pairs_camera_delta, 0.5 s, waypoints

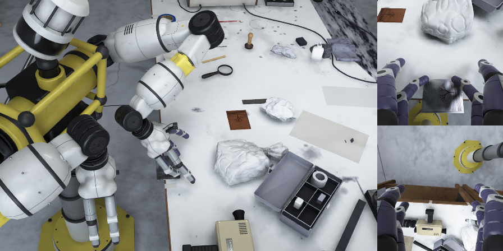R -270 258 1306, -3 69 72, -18 -71 68, 202, tips 29 -117 235, 29 116 235, -29 116 235, -29 -116 235. L -26 142 1761, 60 50 62, 11 72 -69, 202, tips 29 125 233, 29 -117 235, -29 -48 234, -29 49 235. Camera 1413, 3 -69 -72

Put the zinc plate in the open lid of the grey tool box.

R: position x=+0 y=+0 z=+0 index index_x=+0 index_y=+0 index_z=+0 middle middle_x=+0 middle_y=+0 middle_z=+0 ring ring_x=+0 ring_y=+0 ring_z=+0 | L: position x=-1 y=-17 z=-19 rotation rx=+2.1 ry=+1.2 rz=+2.8 grip=-25 thumb thumb_x=+0 thumb_y=-30 thumb_z=+1 index index_x=+0 index_y=+17 index_z=+0 middle middle_x=+0 middle_y=-1 middle_z=+1 ring ring_x=+0 ring_y=+0 ring_z=+1
